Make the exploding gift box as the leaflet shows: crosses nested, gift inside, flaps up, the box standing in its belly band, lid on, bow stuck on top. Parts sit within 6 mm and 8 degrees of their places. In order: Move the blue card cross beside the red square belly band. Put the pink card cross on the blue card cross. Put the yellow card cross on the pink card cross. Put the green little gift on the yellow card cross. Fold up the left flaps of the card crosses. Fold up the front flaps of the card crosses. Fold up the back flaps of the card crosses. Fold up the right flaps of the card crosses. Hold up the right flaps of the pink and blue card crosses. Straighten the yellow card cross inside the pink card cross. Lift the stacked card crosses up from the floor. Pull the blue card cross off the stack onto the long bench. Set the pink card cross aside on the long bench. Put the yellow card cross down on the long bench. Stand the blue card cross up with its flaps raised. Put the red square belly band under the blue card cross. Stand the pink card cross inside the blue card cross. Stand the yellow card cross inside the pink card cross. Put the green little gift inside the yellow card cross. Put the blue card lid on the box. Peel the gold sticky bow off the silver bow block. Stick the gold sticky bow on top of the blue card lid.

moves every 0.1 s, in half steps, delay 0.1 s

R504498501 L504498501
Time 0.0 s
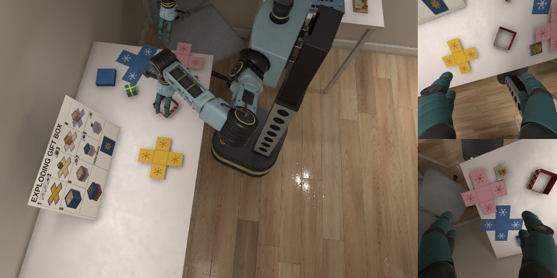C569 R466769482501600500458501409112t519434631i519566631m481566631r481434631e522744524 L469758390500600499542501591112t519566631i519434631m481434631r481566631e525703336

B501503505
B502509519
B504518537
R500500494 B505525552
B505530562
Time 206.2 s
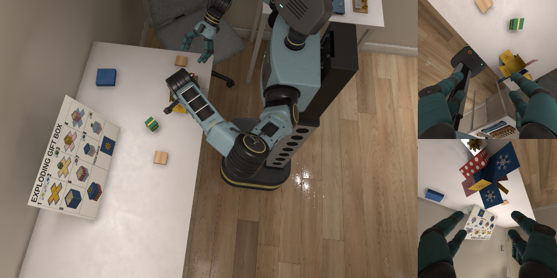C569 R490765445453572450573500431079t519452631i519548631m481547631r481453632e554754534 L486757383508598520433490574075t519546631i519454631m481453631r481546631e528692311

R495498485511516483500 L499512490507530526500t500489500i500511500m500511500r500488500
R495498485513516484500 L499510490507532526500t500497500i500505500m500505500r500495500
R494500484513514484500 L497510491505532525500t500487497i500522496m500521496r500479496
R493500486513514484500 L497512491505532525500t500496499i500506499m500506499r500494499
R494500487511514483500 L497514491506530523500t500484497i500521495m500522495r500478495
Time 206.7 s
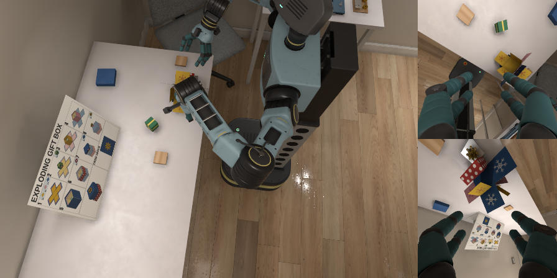C569 R488765443457581461565497424080t519452631i519548631m481548631r481452631e542755527 L485760381495597524454476586042t519531630i519472630m481470630r481528630e532697305

R494498487513516484500 L498514492506530523500t500504501i500493501m500494501r500507501
R495498485513516484500 L498512492507530526500
R494500487513516484500 L499512490507530526500m500489502
R494500487511516483500 L498512489507530526500r500506501
R494500487511514483500 L497514491505530525500
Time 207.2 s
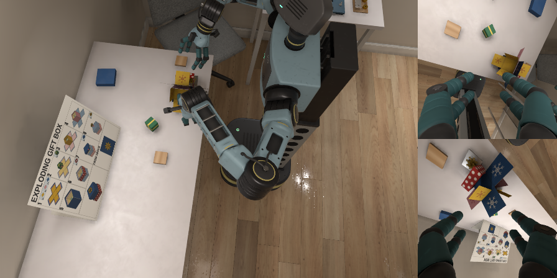C569 R487766440463589472555497417080t519452631i519548631m481548631r481452631e531753519 L484762379484594531479466592048t519533631i519469631m481468631r481531631e536704299

R493498486510514485500e463476466 L497514491505530525500
R493500486512514486500e464464471 L498514492505532525500i500499500
R493500486512516486500e465454477 L498514492506532523500
R494500487513516484500e468450476 L498514492506530523500
R495498490511516483500e471448479 L498514492508530524500
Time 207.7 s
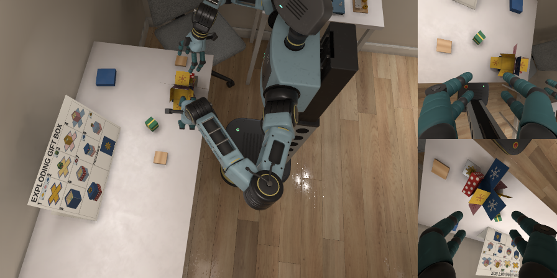C569 R485766437471594483546498411080t519452631i519548631m481548631r481452631e523748512 L483765377476589540506461592050t519533631i519467631m481468631r481533631e541716294

R495498490511514483500e474448478 L498514492507530526500
R495500490510514485500e477450477 L499514490507530526500
R493500488510514485500e477450473 L497514491505530525500
R493500488510516485500e480450472 L497514491505530525500
R493500488511516483500e481450471 L497514491505530525500
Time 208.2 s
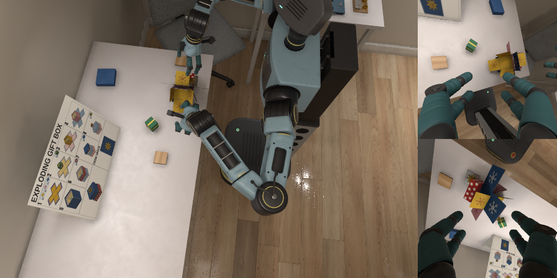C569 R484766435481598494536501407080t519452631i519548631m481548631r481452631e518738507 L482768375471582550533460586050t519533631i519467631m481467631r481533631e548730291

R495498490513516484500e482452469 L497512491505530525500
R495500490513516484500 L498512489505530525500
R493500488512514486500e484454466 L498512489505530525500e521536504
R493500488510514485500e487454465 L497514491507532526500e528542504
R493500488510514485500 L497514491508532524500
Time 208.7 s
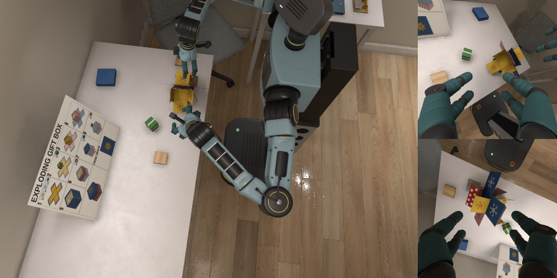C569 R482767432493600504526506404080t519452631i519548631m481548631r481452631e514728500 L480771373469574559557465574050t519533631i519467631m481467631r481533631e555742291

R493502488510516488500e487472458 L495512492508532524500
R493508486513516492500 L495514492505530525500
R493512486514518497500e489474455 L495514492505530525500
R494516484514518500500 L495514492505530525500
R495516482515518503500 L497512491507530526500
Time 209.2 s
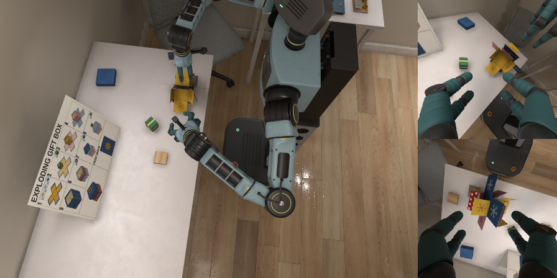C569 R480768429501599513515513402080t519452631i519548631m481548631r481452631e512722492 L479774371471566570577473557050t519533631i519467631m481467631r481533631e559748292

R495516482517518504500e494482451 L497512491507530526500
R495518482517518504500e495476449 L497512493505530525500
R494518484517518504500 L496512492505532525500
R494518484517518504500 L495512492505532525500
R494518484515518503500 L497514491506530523500
